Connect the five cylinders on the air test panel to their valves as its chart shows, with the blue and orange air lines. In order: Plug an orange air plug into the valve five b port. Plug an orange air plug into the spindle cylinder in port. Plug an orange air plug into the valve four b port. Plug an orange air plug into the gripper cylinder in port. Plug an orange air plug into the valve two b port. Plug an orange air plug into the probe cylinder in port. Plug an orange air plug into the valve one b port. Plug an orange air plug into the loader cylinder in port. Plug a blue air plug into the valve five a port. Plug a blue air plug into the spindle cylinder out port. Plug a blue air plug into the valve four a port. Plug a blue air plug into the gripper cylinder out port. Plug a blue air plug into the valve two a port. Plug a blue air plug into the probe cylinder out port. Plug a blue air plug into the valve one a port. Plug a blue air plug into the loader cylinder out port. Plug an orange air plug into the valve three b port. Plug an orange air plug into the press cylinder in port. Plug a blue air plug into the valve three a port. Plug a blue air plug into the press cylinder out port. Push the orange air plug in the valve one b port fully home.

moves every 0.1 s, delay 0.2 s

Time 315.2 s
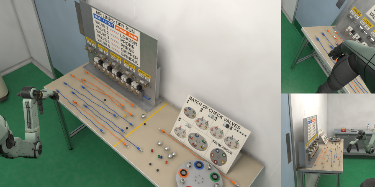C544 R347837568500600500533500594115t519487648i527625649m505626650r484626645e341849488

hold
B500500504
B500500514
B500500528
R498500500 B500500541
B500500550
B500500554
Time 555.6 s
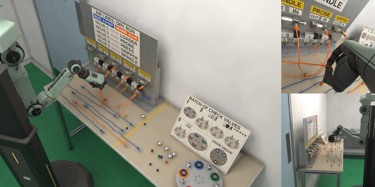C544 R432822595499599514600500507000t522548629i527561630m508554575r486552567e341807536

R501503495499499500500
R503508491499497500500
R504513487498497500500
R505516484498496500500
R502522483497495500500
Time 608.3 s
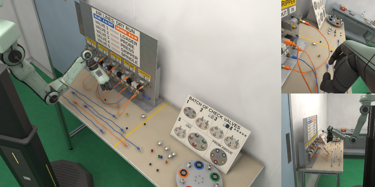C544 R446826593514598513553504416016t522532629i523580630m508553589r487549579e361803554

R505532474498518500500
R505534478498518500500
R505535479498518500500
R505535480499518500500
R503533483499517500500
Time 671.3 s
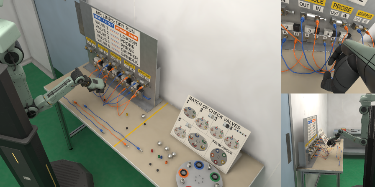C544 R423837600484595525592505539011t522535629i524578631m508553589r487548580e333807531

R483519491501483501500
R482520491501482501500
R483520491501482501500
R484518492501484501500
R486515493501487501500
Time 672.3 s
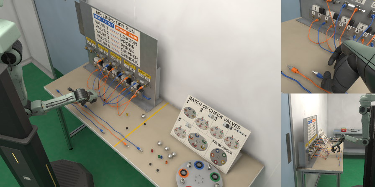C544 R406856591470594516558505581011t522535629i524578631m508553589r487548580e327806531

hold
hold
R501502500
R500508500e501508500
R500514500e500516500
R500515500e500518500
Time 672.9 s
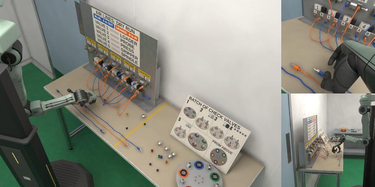C544 R406857591470594516558505581011t522535629i524578631m508553589r487548580e327807531

R500510500e500512500
hold
hold
hold
hold
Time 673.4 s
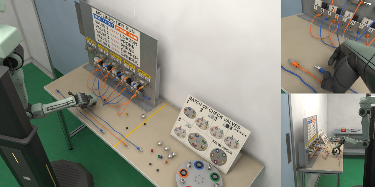C544 R406862591470594516558505581011t522535629i524578631m508553589r487548580e327813531

R495506505
R491512509499499501500
R493514506
R498512502
R500509500
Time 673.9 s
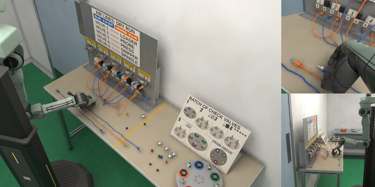C544 R403866593469594515557506582011t522535629i524578631m508553589r487548580e326813530

R500507499
R500504500
R500502500
hold
hold
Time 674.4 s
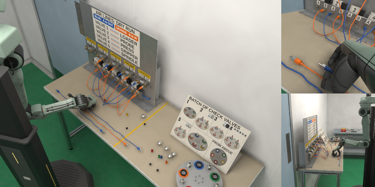C544 R403870593469594515557506582010t522535629i524577631m508553589r487548580e326813530

Rt500502500i499498500
Rt500505500i500495500
hold
Ri500495500
Ri500495500
Ri500495500
Rt500502500i500498500
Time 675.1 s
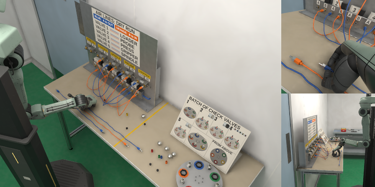C544 R403870593469594515557506582003t522540629i524572631m508553589r487548580e326813530

Rt501502498i501497498
R500500500m500500498r500500498
R500497500t501503498i501496498m500500497r500501497
R500493500
R502490499m500500498
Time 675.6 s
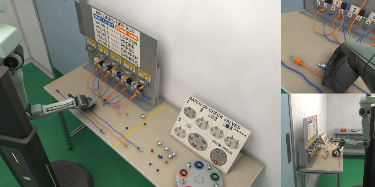C544 R403870593469594515557506582001t523541628i525569630m508553588r487548579e326813530

R503487497t500503499i500497499m500500498r500500498
R503487497t500504499i500496499m500500497r500500497
R503488498t500505499m500500496r500500497
R501493499500500500500t500506498i501495498r500500497
Rt500507497i501493497m500500496r500501497
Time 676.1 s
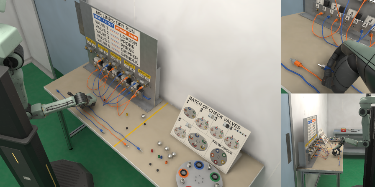C544 R404864592469594515557506582000t523542628i524568630m508553584r487549575e327813530

Rt501507497r500501497
R500500500t501508497i502492496m500500497r500501497
R500499501i502491495m500501497r500501497
R497495507500497500500
R494490514500495500500
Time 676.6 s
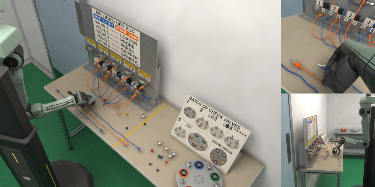C544 R404862592469594515558506582000t522542628i525568631m508553579r487550570e326813530

R491484521501495499500
R488479526501496499500t501509496m500500499r499501499
R486475531501500499500i502490495
R485472535501504499500t501511495i502488494
R484471534501509499500t501512494i502487493
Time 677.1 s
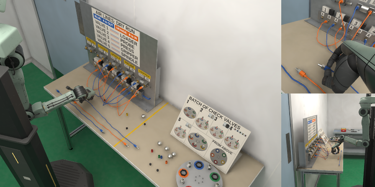C544 R400854602469594513552505585000t523542629i525568631m508554577r486551568e329813529

R484471533501513499500t502514493i502486492
R486475528501516499500r500499501
R488480522501517499500t502515493i502485491m500500501
R491487515501517500500t502515492
R494492509501518500500t502516492i501484490
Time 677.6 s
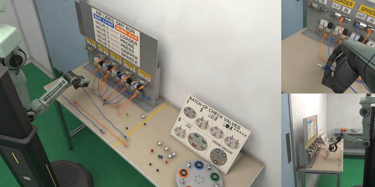C544 R392839620476595520570503572000t523543629i527568631m508554576r486551568e331813525

R497495505501518500500
R498497503500517500500
R498498502500517500500t503517491i504483489
R497498503500517500500
R494492509500517500500t503518490i504482488m500500499r500501499
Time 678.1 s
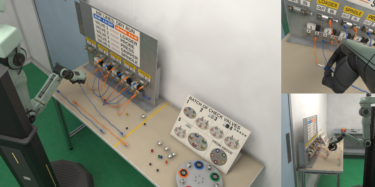C544 R390836624484595527590502544000t522543629i524568632m508554577r486551569e333813522

R491484519500516499500
R487477528499514499500
R484472535499513499500
R482469537499513499500
R482469538498514499500
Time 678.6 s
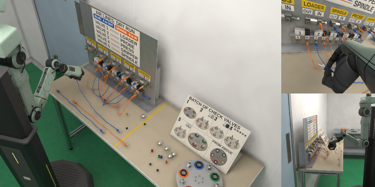C544 R385828634495595531599501515000t523543629i525568632m508554576r486552568e340814536

R483472540498514500500
R485476542498513500500
R496493540498514500500
R508514536499514500500i504481487
R516531527499514499500
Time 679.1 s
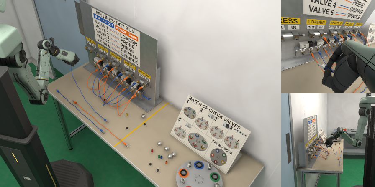C544 R377813655505596529599499488000t523543629i525568632m508554576r486552568e341807569

R520539517499515499500
R522541512499515499500
R523541512500515500500
R521537513500513500500
R519531513499511500500
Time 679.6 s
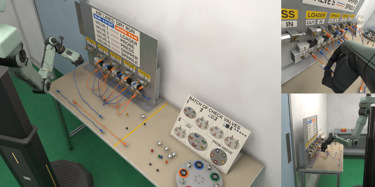C544 R387832667514596523592496460000t523543629i525568631m508554576r486552568e343802581

R517528513499511500500
R515524514500510500500
R515520514500509500500
R514517512499508500500
R512515510500505500500
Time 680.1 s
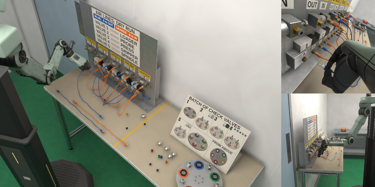C544 R397848675519596518581495441000t523543629i525568631m508554576r486552568e348793596

R508510507500502500500
R504504502500501500500
hold
Rt502516492i504483489m500501499r500500499
Rt501511495i502487492m500501498
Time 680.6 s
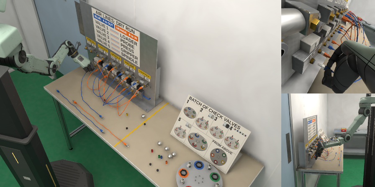C544 R402854679521597516576494435000t523543629i525568631m508554576r486552568e350787603

R500500501t501508497i502490494
R502500503
R503500505499501501500t501508496m500500501
R503500505
R503499505500500501500
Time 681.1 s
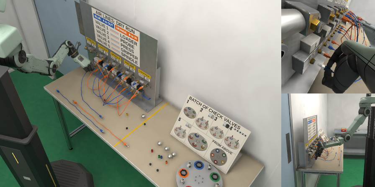C544 R402854680521597516576494435000t522543629i524568631m508555574r486552567e351785605

R504500504
R503499503
R503499503
R503499504t502511495i503488492r500500501
R500500500t502512494i503487491
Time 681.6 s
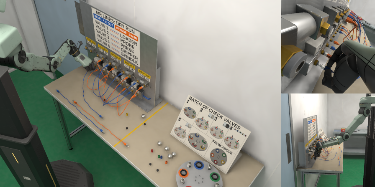C544 R403854681519597515576495435000t522542629i524568631m508555575r486552567e352782607

Rt503513494i503486491
hold
hold
Ri498486491
hold
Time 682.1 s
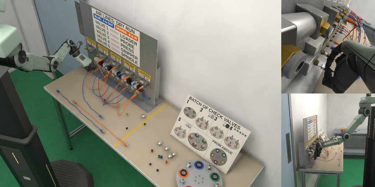C544 R403854681519597515576495435000t522542629i530567631m508555576r486552568e352782607

Rt503512494i496489492r500500499
R499500498t504510495i495491494
R496499495i497491494
R495499494i502491495
R497500496
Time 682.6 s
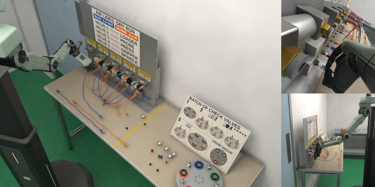C544 R403854681519597515576495435000t522542630i525567631m508555576r486552567e351784606

hold
hold
hold
hold
R500500500
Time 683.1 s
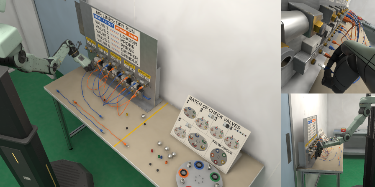C544 R402854680519597515576495435000t523542629i525567631m508555576r486552567e351785604

hold
hold
hold
R499500500
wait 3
R502499500499502500500
R504499500498506501500
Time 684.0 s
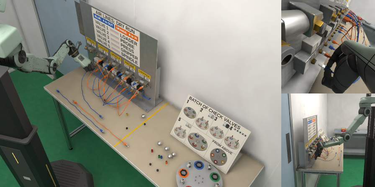C544 R402854680519597515576495435000t523542629i525567631m508555576r486552567e351785604

R505499501498507502500i502490494r500500501
R504500502i501491495
R503499503
R501499504501500499500
R500498505502500498500i502491495
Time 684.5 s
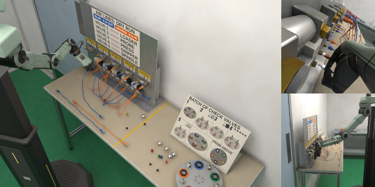C544 R404854680519598512571495430000t523542629i524567631m508555576r486552568e353778611

hold
Rt502512494i502489493
Rt503513493i503488492
R501500500t503515492i503486491
Rt503517491i503484490
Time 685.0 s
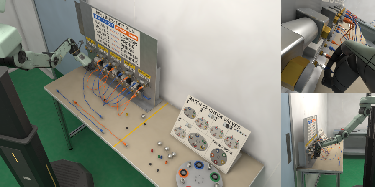C544 R404853681521597513571494430000t523542629i524567631m508555576r486552568e353777611

Ri501484489
hold
Rt504517491i502484490
hold
hold
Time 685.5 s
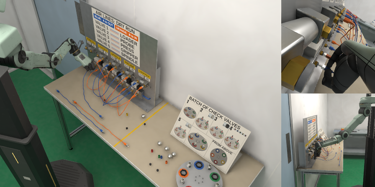C544 R404853682521597513571495430000t522542629i525567631m508555576r486552568e353778611

R498499497
R495499494t504520489i502482487
R496500495t503518490i501483488
Rt503514493i501487492m500500499r500500499
Rt503509496i501491495
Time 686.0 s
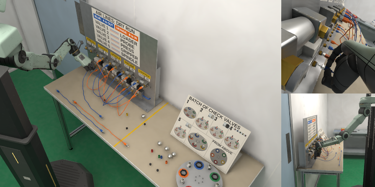C544 R403853680520597513571495430000t523542629i526567631m508555576r486552568e352781608

Ri500491494
R500500500499499501500
R501501500499495501500m500500501
R503503501498491502500
R504503501498493502500
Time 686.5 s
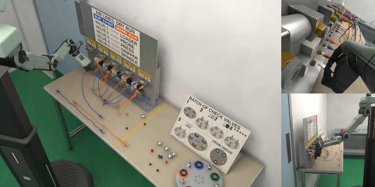C544 R403853680520597513572495431000t524542630i525567631m508555575r486552567e352782607

R504500503
R503499504
R502499505
R501499504
R500500499t502512494i502489494r500500501
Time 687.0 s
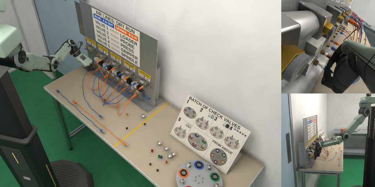C544 R404854681517598512577495437000t524542630i525567631m508555576r486552567e353781608

Ri502489493
hold
hold
hold
hold
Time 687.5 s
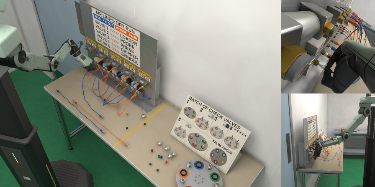C544 R404854681517598513577495437000t524542629i524567631m508555576r486552568e353782607

R497499498500501499500t502510495i502491495r500500499
R493498496499503499500
R491498495498505498500t501510495
R493498497498506498500
R496499498
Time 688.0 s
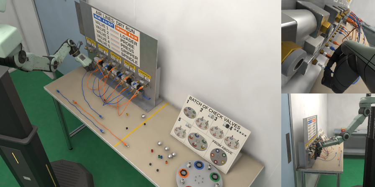C544 R402854680518598511575493434000t524542629i525567631m508555576r486552567e351781608

hold
hold
R500500500
hold
hold
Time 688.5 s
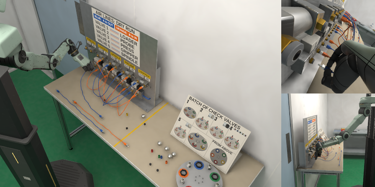C544 R401853679520598509572491431000t524542629i525567631m508555576r486552567e351780609

R500499500e500504499
Re499511497
Re499517496
Re499519497
Re499518497
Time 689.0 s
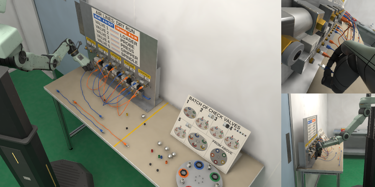C544 R401853679520598509572491431000t524542629i525567631m508555576r486552567e351784608

Re499515498
R500501500
Re500504500
R500500500
hold
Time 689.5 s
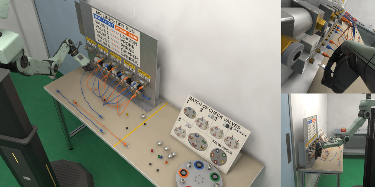C544 R401853679520598509572492431000t524542629i525567631m508555576r486552567e351790607

hold
R501500501500500499500
R503500502501499499500
R504500503501498499500
R504500503501497499500
